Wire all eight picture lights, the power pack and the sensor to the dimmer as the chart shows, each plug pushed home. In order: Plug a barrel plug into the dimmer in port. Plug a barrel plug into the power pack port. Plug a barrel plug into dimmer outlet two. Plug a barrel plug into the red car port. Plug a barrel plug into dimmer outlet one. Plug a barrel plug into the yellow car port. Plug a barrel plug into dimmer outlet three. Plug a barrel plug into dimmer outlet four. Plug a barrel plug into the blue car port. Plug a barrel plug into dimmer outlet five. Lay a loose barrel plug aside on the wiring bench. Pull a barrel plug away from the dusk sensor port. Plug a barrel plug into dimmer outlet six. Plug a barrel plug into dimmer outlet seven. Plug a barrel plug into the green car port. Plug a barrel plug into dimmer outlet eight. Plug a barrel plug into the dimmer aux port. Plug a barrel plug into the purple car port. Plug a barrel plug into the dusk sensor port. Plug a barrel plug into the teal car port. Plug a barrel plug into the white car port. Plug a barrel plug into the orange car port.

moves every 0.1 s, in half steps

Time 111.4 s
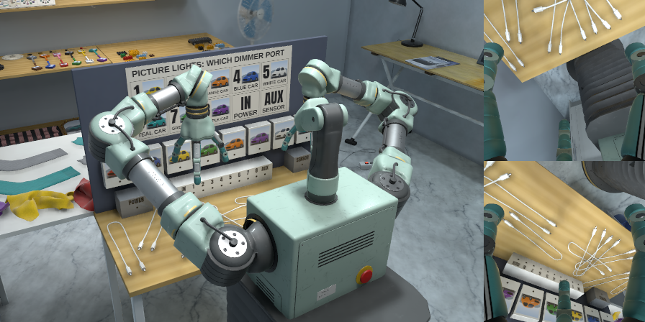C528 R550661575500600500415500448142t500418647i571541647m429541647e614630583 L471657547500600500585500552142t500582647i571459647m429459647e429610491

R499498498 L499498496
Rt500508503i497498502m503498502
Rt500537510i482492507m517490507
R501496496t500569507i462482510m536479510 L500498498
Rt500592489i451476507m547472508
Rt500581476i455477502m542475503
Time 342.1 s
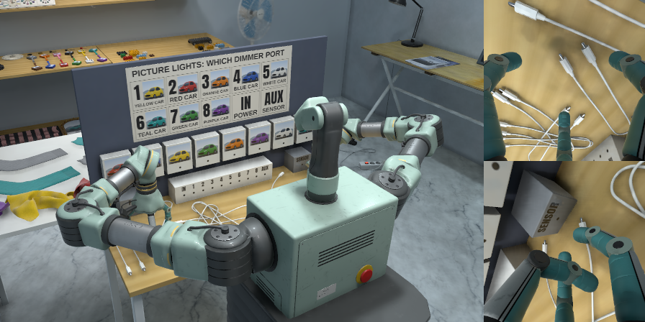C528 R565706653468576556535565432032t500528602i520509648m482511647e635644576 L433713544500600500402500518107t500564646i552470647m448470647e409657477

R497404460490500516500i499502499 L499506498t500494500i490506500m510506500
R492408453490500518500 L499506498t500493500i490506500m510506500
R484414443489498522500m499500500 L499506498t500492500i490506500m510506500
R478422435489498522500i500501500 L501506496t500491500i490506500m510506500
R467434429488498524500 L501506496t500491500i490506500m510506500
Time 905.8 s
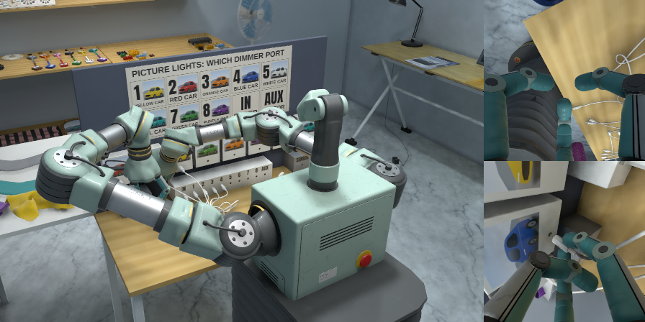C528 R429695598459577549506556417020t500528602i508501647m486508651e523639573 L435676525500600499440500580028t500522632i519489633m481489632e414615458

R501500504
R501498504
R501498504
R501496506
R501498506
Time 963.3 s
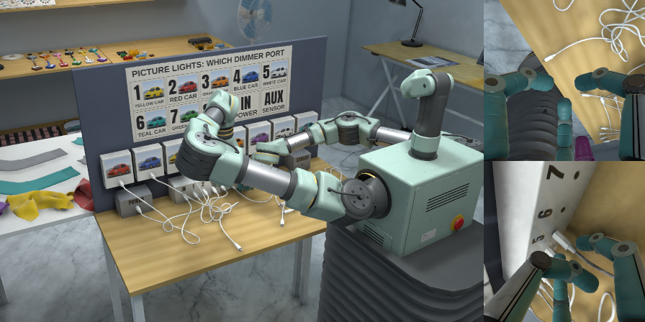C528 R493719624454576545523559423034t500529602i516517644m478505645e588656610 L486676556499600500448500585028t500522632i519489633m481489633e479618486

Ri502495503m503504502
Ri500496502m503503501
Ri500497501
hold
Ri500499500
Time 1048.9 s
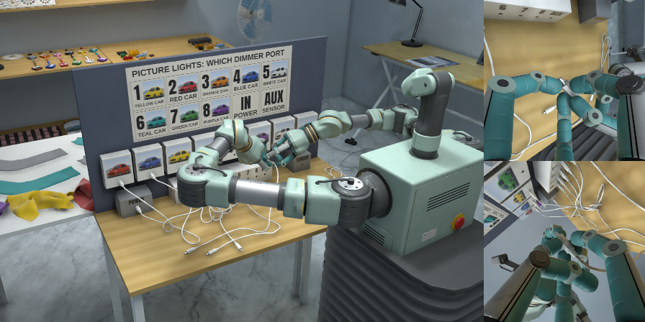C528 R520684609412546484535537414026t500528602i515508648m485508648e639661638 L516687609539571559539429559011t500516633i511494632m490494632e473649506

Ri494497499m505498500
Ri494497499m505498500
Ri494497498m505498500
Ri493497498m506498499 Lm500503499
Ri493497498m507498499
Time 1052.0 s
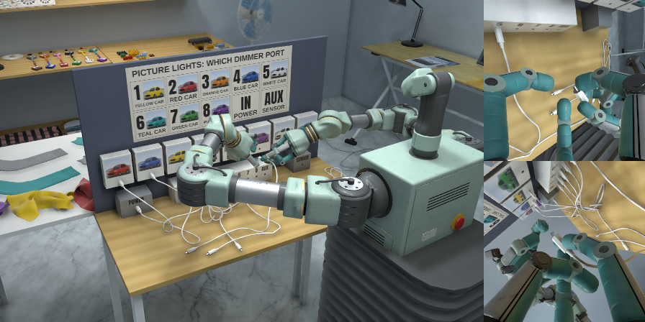C528 R520684609412546484535537414019t500528601i507501646m485508651e639661638 L507683610539571559539429559028t500522633i519489632m481489632e473648506

L486468480
L490470481
L494476482
hold
hold
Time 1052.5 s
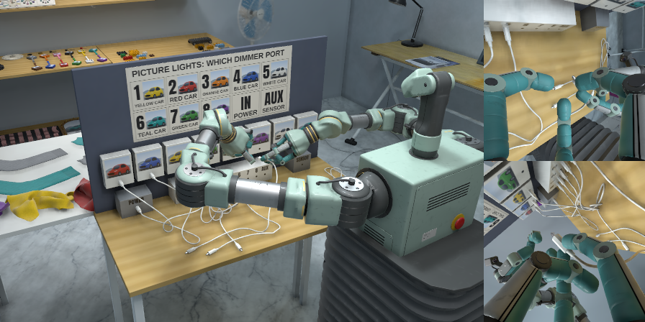C528 R520684609412546484535537414019t500528601i507501646m485508651e639661638 L504678606539571559539429559028t500522633i519489632m481489632e473646502

hold
hold
hold
hold
L501494488495494503500
L499494477490486506500
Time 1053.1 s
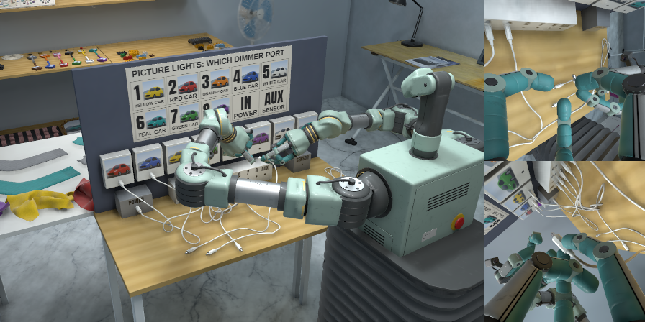C528 R520684609412546484535537414019t500528601i507501646m485508651e639661638 L503678605537572559538431561028t500522633i519489632m481489632e473646502

L496492462485476511500
L494494455481470512500e503464480
R500500500505504497500 L493492451479468512500
R498504501510508494500 L493494449477468509500
R491508504514512491500 L493494449475468509500
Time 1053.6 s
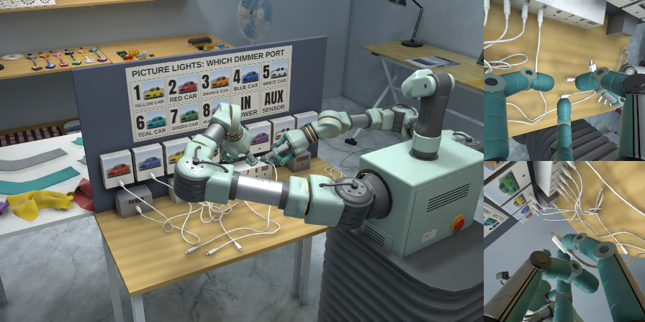C528 R520685610413548488533540414019t500528601i507501646m485508651e638661638 L501677595518583553527444578028t500522633i519489632m481489632e473639496

R488512506517516490500 L493494449476468507500
R488514507517518488500 L491494451476468507500
R488516509518520486500 L491494451476468505500
R487516511518520486500 L491494451474468504500
R485518511518520484500 L491494451474468504500
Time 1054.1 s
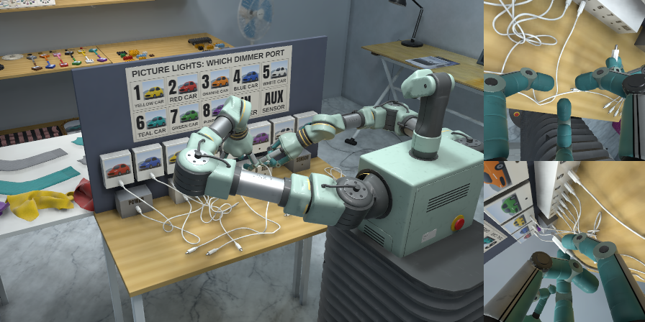C528 R516689613418557507526548416019t500528601i507501646m485508651e630657636 L498677583503592539507461592028t500522633i519489632m481489632e474633494

R485520513518518484500e448468484 L491494451475468502500
R485522513518518484500 L489496450475468500500
R486524515518518484500 L489494450476466498500
R484526515516518483500 L489496450474466498500
R484528517515518481500 L488496452474468496500
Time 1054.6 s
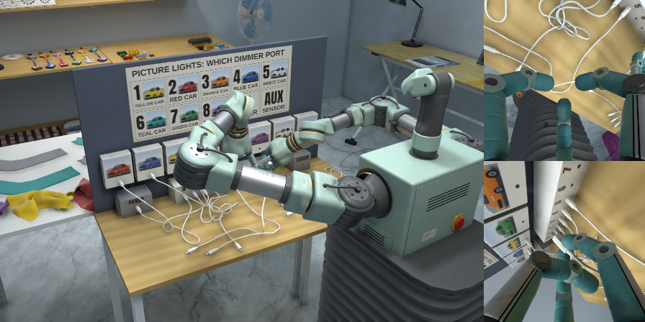C528 R512696617429565526521556420019t500528601i507501646m484508651e619651632 L495677572496598521482479596028t500522633i519489632m481489632e475628493

R482528516515520481500 L487496452474468496500
R482532516515520481500 L487496450477468495500
R480534516515518481500 L487496450477468493500
R481534520515518481500 L490496457479472493500
R481534522513518480500e438488457 L494496466483478494500
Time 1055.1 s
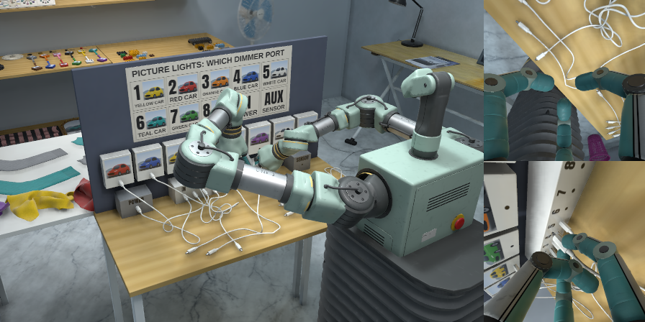C528 R508704622444571543519562424019t500528601i507501646m484508651e605648625 L491677560499600502459497591028t500522633i519489632m481489632e476626491

R483532521510516484500 L498496481
R488524516509512488500e451488462 L500496492496494499500
R494516509506508491500 L503498497
hold
hold
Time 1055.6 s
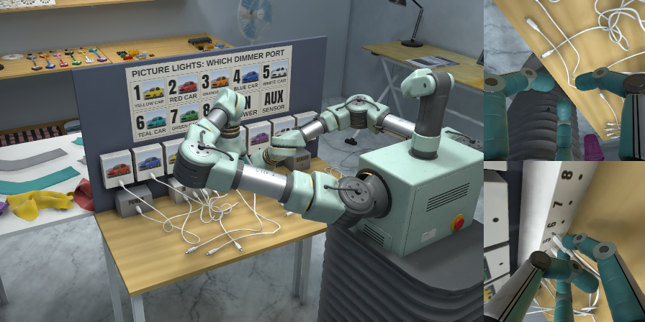C528 R505709625453572551519564426019t500528601i507501646m484508651e596645618 L491676559500600499455500589028t500522633i519489632m481489632e476625491

hold
hold
R502504499
R502510500501500502500
R500518502
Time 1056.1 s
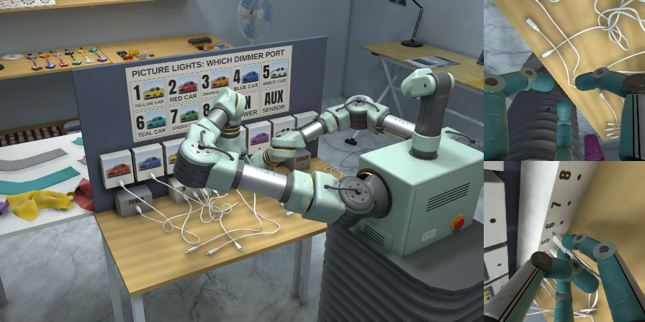C528 R505710625453572551518565426019t500528601i507501646m484508651e596646618 L491676559500600499455500589028t500522633i519489632m481489632e476625491

R500522502503500503500
R499524504
R500526502e488516491
R497526503
R496524501e483508486
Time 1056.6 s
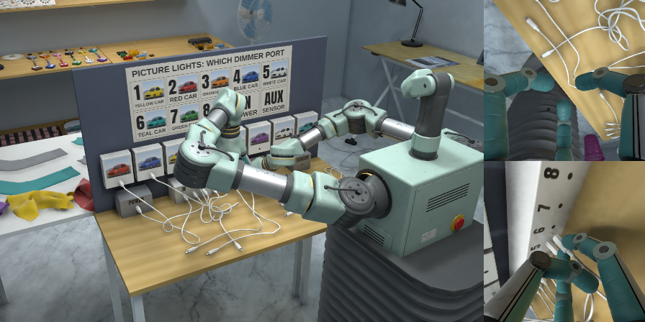C528 R504716626452571552518566427019t500528601i507501646m484508651e595649617 L491676559500600499455500589028t500522633i519489632m481489632e476626491

R498520501 Le501496504
R500516502
R500506500
hold
R502498499
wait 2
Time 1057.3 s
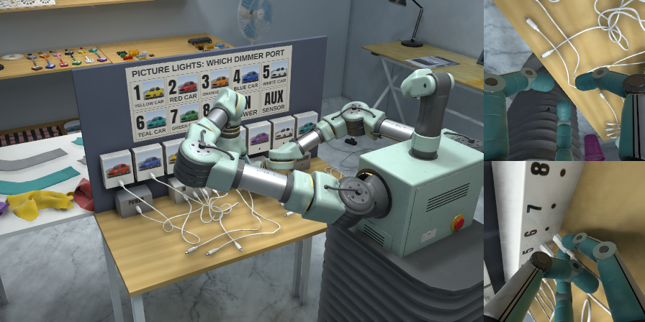C528 R503719626452571552518566427019t500528601i507501646m484508651e593651615 L491676559500600499455500589028t500522633i519489632m481489632e476625491

R501494502502502500500
R503490507
R501490506502500500500
hold
hold
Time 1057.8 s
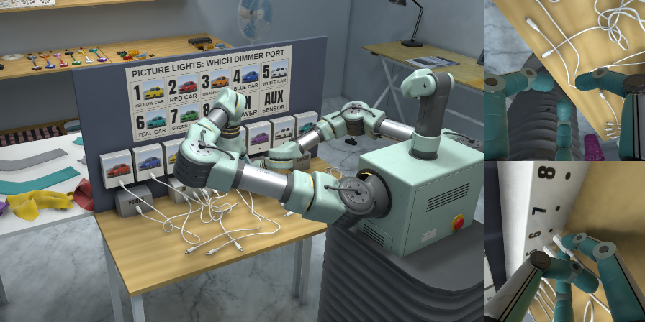C528 R503719627453570553517566427019t500528601i507501646m484508651e593650615 L491676559500600499455500589028t500522633i519489632m481489632e476625491

hold
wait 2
R503498503498496500500
R501498504496492499500
hold
hold
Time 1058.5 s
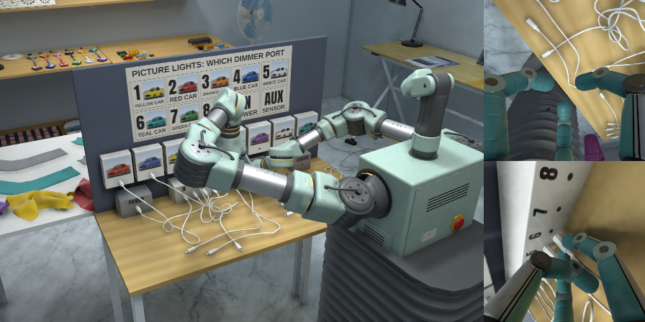C528 R503719627451571550520565427019t500528601i507501646m484508651e595651616 L491676559500600499455500589028t500522633i519489632m481489632e476625491

hold
R504496501
R503496503
R503496505
R501496504
R501496504
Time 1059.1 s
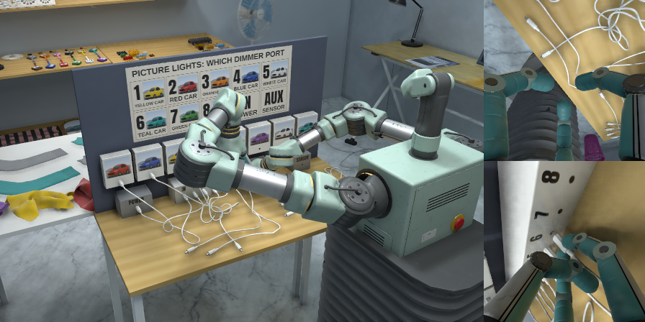C528 R503719628451572550520565427019t500528601i507501646m485508651e595651617 L491676559500600499455500589028t500522633i519489632m481489632e476625491

R501496504
R501496506
R500498508500500500500
R500498508
R498498508
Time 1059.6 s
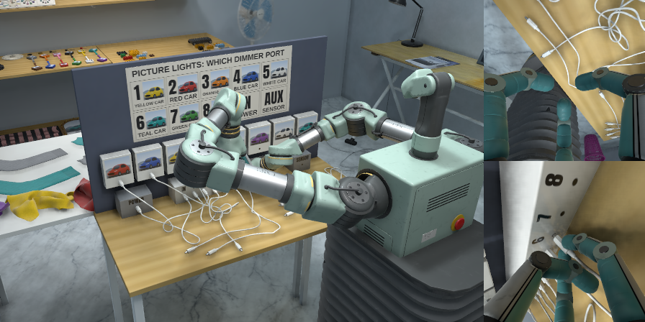C528 R502719629451572550521565427019t500528601i506502645m485510651e595651617 L491676559500600500455500589028t500522633i519489632m481489632e476625491

hold
hold
R501498504
hold
hold
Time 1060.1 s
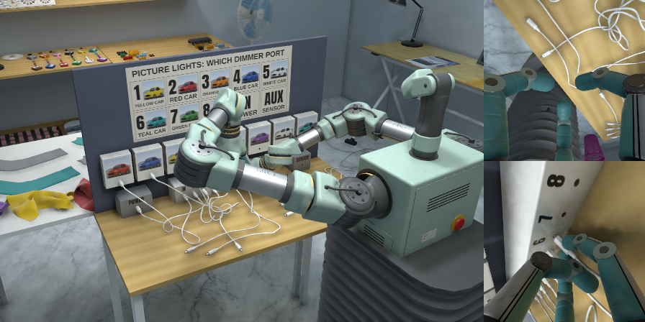C528 R502719630451572550521565427019t500528601i506502645m485511652e595651617 L491676559500600500455500589028t500522633i519489632m481489632e476625491

Rt500499499i505503500m494500500
Rt500499498
Rm493498499
Ri505503500m494501499
Ri505504500m496503499
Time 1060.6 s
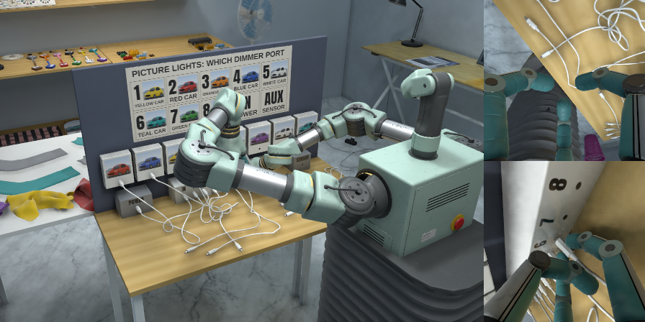C528 R502719631451572550521565427026t500527599i510505645m478509651e595651617 L491676559500600499455500589028t500522633i519489632m481489632e476625491

Rt500500501i506504501m499503499
Rt500501502i506505502m502502499
Rt500501502m503500498
Rt500501502m503499498
Rm503499498
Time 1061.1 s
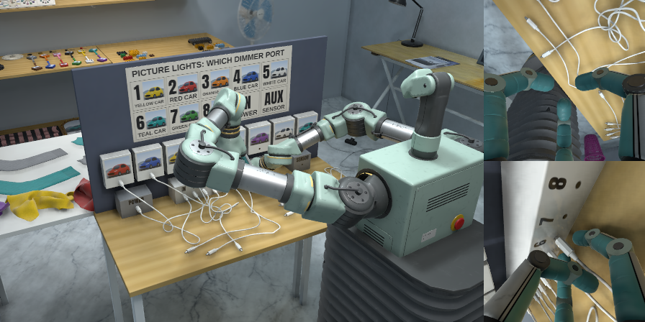C528 R502719630451572550521565427032t500529602i518510647m480511648e595651617 L491676559500600499455500589028t500522633i519489632m481489632e476625491

Rm503499498
hold
hold
R504498491496500499500
R506498483493498496500
R507498477491498496500
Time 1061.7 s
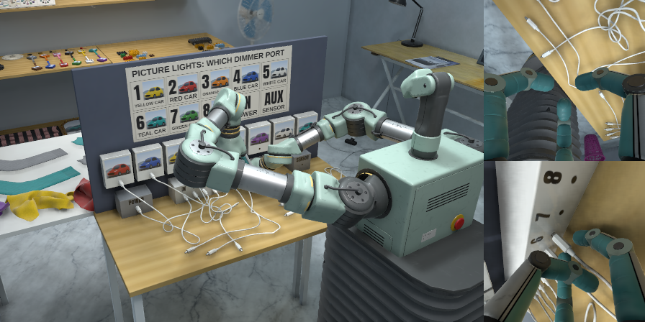C528 R502719628452574548522563425031t500529602i518510647m482511647e595651617 L491676559500600499455500589028t500522633i519489632m481489632e476625491

R507498479491498496500
R506498485493500496500
hold
hold
hold
R502496500
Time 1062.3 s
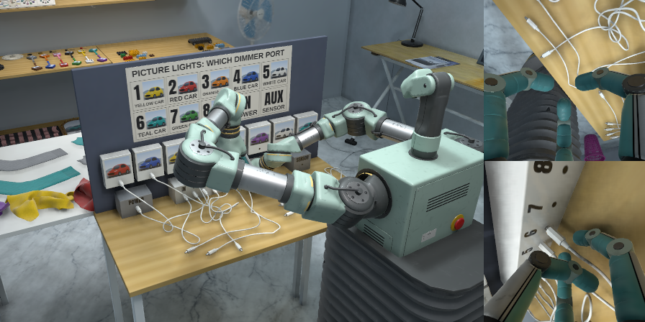C528 R502719626453576545523559423031t500529602i518510647m482511647e595651616 L491676559500600499455500589028t500522633i519489632m481489632e476625491

R501496502
hold
hold
hold
Ri491495500m508495500
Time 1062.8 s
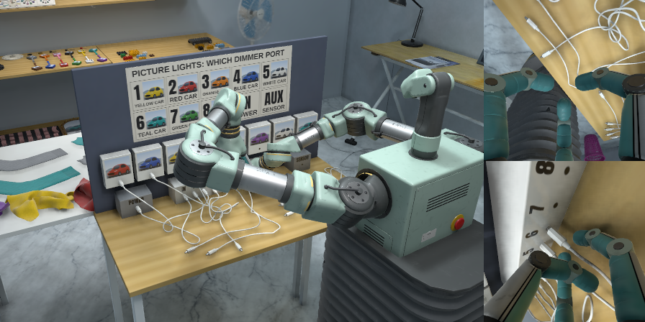C528 R502719626453576545523559423031t500529602i518510647m482511647e595651616 L491676559500600499455500589028t500522633i519489632m481489632e476625491

Rm509494500
Ri490494500m509494500
Rm507496499
hold
Ri494496498m507497498
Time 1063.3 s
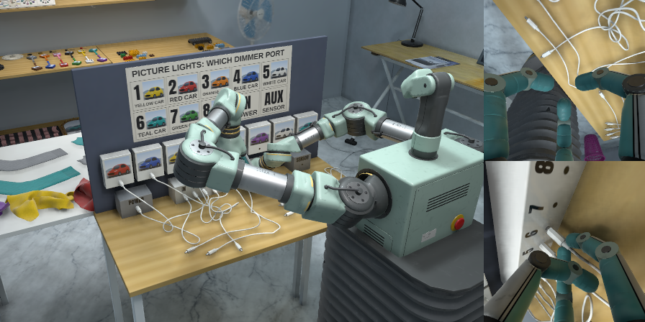C528 R502719626453576545523559423018t500529602i510505648m490505648e595651616 L491676559500600500455500589028t500522633i519489632m481489632e476625491

Ri492495496m509496497
Ri490495495m512495496
Rt500499498i488495493m513495494
Rt500499499i486495492m514495493
Ri484496490m514496491
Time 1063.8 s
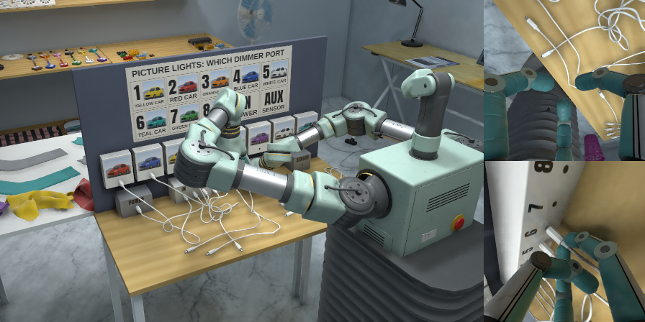C528 R502719626453577544523559423015t500528601i509503647m492503648e595651616 L491676559500600500455500589028t500522633i519489632m481489632e476625491

hold
hold
hold
Rt500501501i506503500m494503500
Ri509505499m491505500
Rm491505499
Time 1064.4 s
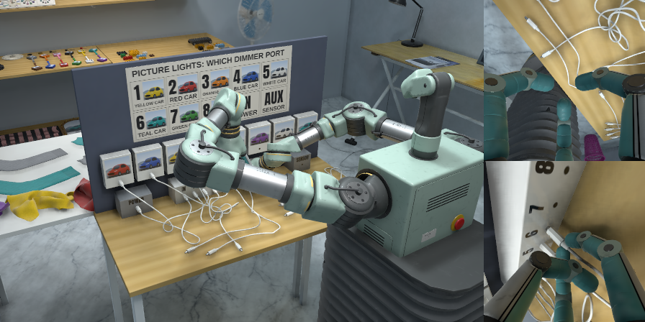C528 R502719626453576545523559423020t500528602i512504646m489505646e595651616 L491676559500600499455500589028t500522633i519489632m481489632e476625491

Rt500500499i507504500m492505500
Ri500501501m499502500
Ri497500501m503500501
hold
hold
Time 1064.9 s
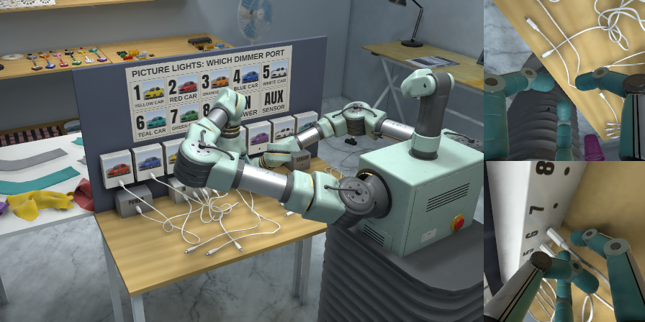C528 R502719627453576545523559423026t500528601i515508646m485508647e595651616 L491676559500600499455500589028t500522633i519489632m481489632e476625491

Rt500500501
hold
Rt500500501
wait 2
R504494499
R504492501
R506490501
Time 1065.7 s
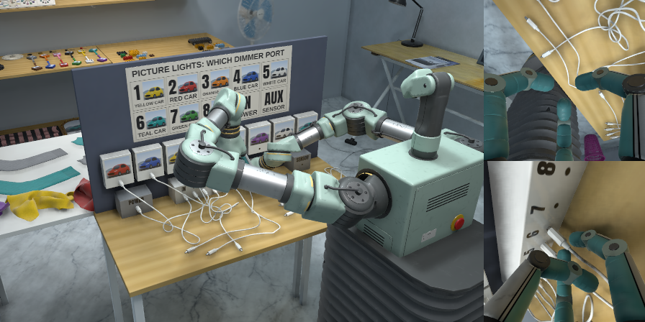C528 R502719627453576545523559423024t500528602i514507646m486507647e595651617 L491676559500600499455500589028t500522633i519489632m481489632e476625491

hold
hold
hold
Ri493497500m507497500
hold
Ri494497500m506497500
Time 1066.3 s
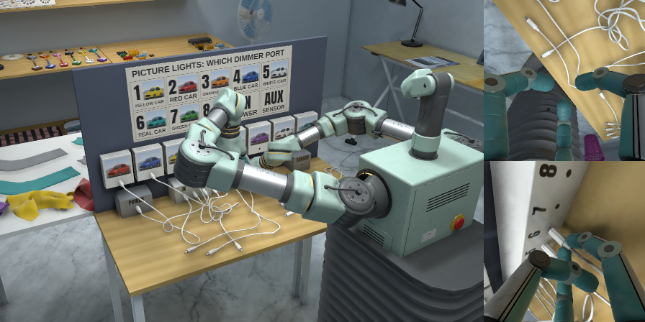C528 R503718627453576545523559423018t500529602i510505647m490506648e595650617 L491676559500600499455500589028t500522633i519489632m481489632e476625491

R502498499i496498500m504497499
Ri494497499m506496498
Ri491496498m509495496
Ri490496496m511494494
Ri488496495m513494493
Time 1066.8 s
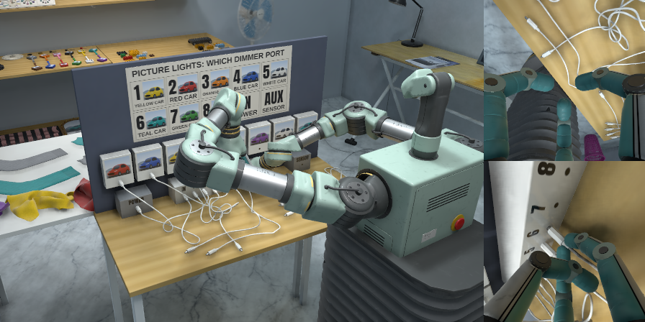C528 R503718626453577544523559423016t500528602i508504648m491504648e595650617 L491676559500600500455500589028t500522633i519489632m481489632e476625491

Ri487496492m515494491
Ri488498492m516495490
hold
hold
hold
R502498500
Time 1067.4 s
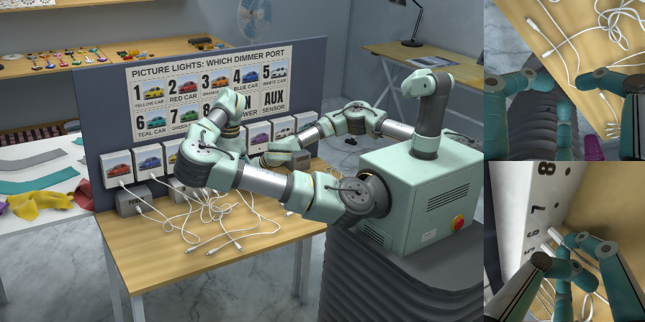C528 R502718626453577544523559423015t500528602i509503646m492503646e595650617 L491676559500600499455500589028t500522633i519489632m481489632e476625491

R500500500i496502501m502502501
R498502500i494503500m502504501
R496502501i492504500m503504501
R497500503i489502497m506502498
R499498504i488499495m509499496
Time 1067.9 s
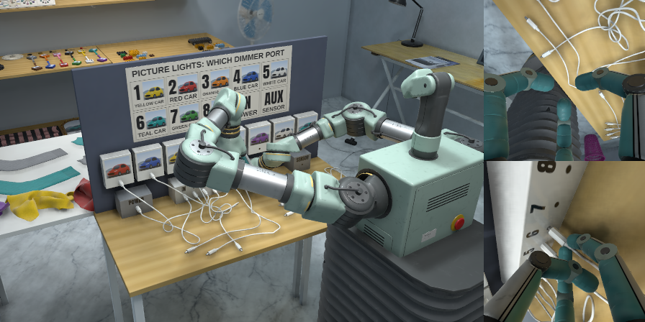C528 R502719627454577545523559423019t500528602i508508649m490508649e594651616 L491676559500600499455500589028t500522633i519489632m481489632e476625491

Ri488494492m511495493
R500498502
hold
Rt500500498i498494497m505495497
Rt500500499i498492497m507493497
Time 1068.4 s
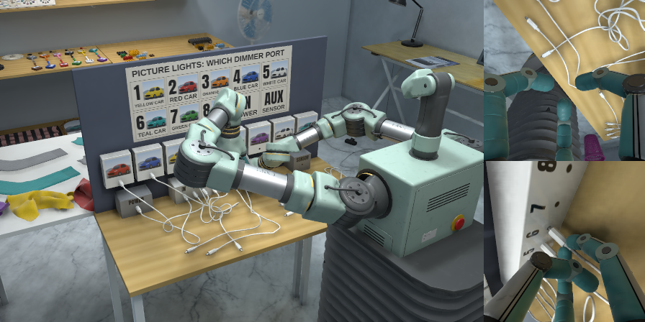C528 R501719627454577544524559423018t500528602i508506647m491506647e594651616 L491676559500600500455500589028t500522633i519489632m481489632e476625491

Ri496490496m509491496
Rt500500501i493491495m511491495
Ri490492494m511492494
R500496508t500500501i487494494m510495494
R500496510
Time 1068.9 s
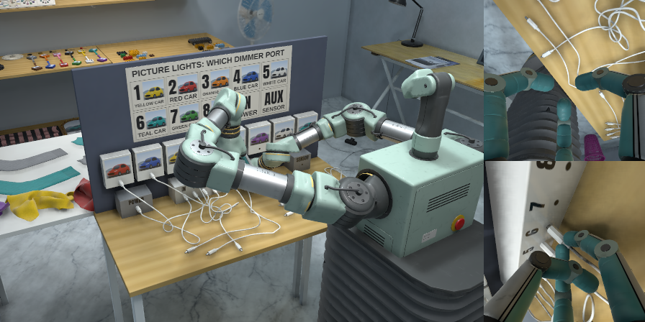C528 R501719626454577544524559423015t500529602i510501647m493501647e594651616 L491676559500600500455500589028t500522633i519489632m481489632e476625491

R499496512
R499496514
Rt500499498i497502499m501503499
Ri495503499m502504499
Rt500500499i493503497m503504498
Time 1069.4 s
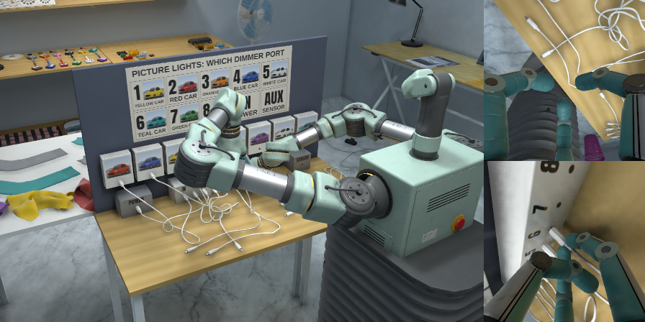C528 R501719627454577544524559423017t500528601i509506648m491506647e594652616 L491676559500600500455500589028t500522633i519489632m481489632e476625491

Ri491499496m506501497
Rt500500501i490495495m508497496
Rt500500501i490491494m511493495
hold
hold
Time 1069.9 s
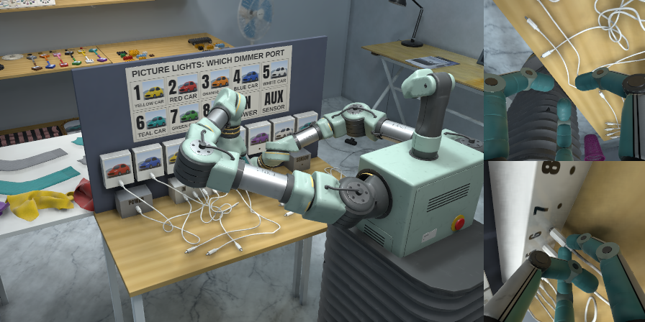C528 R501719627454577544524559423017t500528602i509506647m491506647e594652616 L491676559500600500455500589028t500522633i519489632m481489632e476625491

hold
R500496510
hold
R499496512
R499496512
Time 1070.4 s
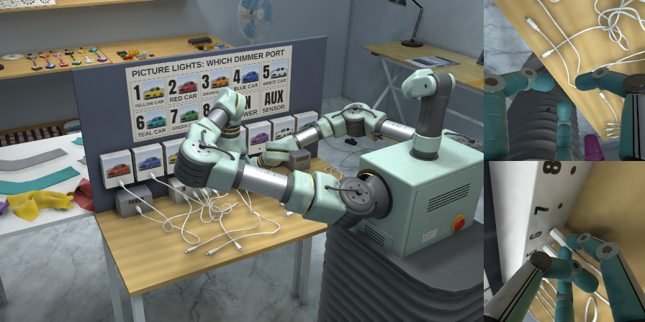C528 R501719627454577544524559423017t500528602i509506647m491506647e594652616 L491676559499600500455500589028t500522633i519489632m481489632e476625491

R499496514
Ri498497499m502497499
Rt500500501i496495499m504496499
R500498508i495492498m505494498
Ri492489496m508492497
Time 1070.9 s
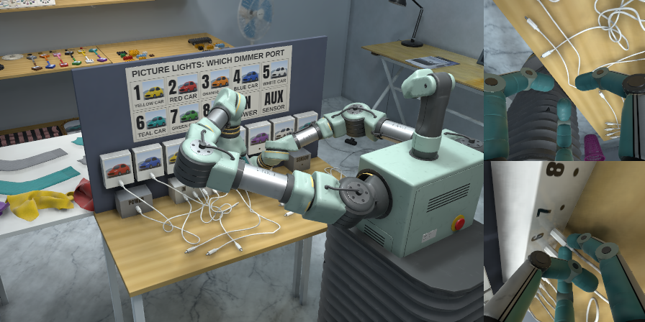C528 R501719628454577544524559423018t500528603i509507648m491506648e594652616 L491676559500600500455500589028t500522633i519489632m481489632e476625491

Ri490487493m509490494
Rt500500499i488486491m510489493
hold
hold
R500498508
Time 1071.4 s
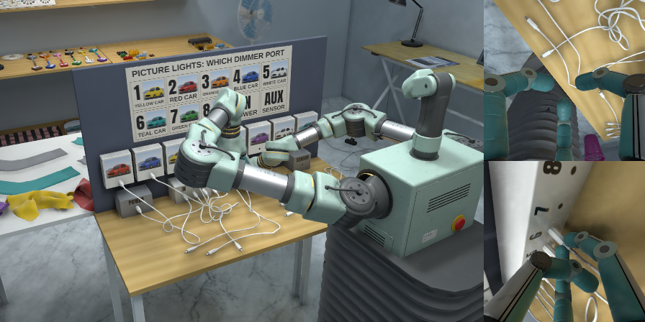C528 R501719627454577544524558422015t500528602i509502647m492502647e594652616 L491676559500600500455500589028t500522633i519489632m481489632e476625491

R503498505
R505498503
R506498501
hold
R503496503
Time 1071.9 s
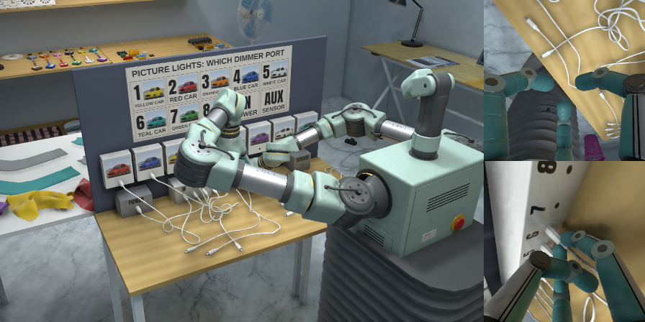C528 R501720627454577544524559423015t500528602i509498646m491498646e594652616 L491676559500600499455500589028t500522633i519489632m481489632e476625491

hold
hold
hold
Rt500500499i509505500m491505500
hold
hold
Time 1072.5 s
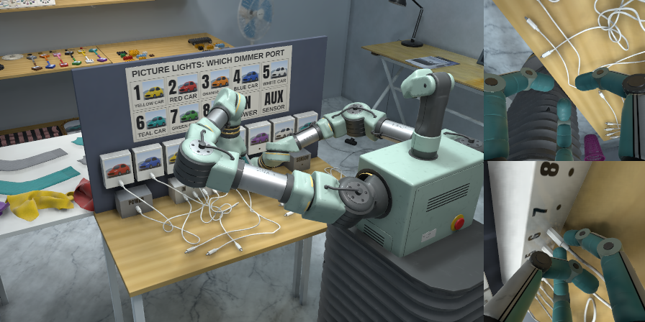C528 R501719628453576545523559423023t500528601i514501646m485502646e594652616 L491676559500600499455500589028t500522633i519489632m481489632e476625491

Rt500500501i509506499m491506499
Ri505507500m495507500
Ri502506501m498506501
Rt500500501i499505501m501504501
Rm502502501
hold
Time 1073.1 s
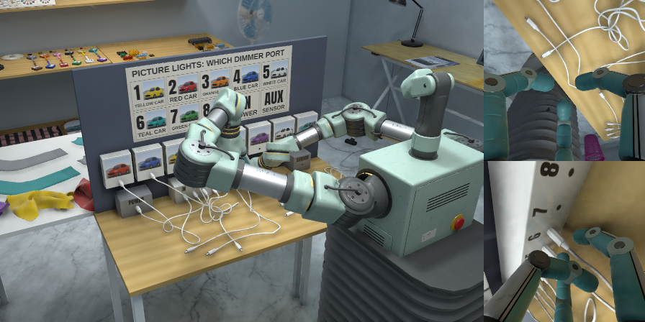C528 R501719628453576545523559423031t500528602i519510646m481510647e594651616 L491676559500600500455500589028t500522633i519489632m481489632e476625491

Rm501501500
hold
hold
R507486496
R512474494
R518456492
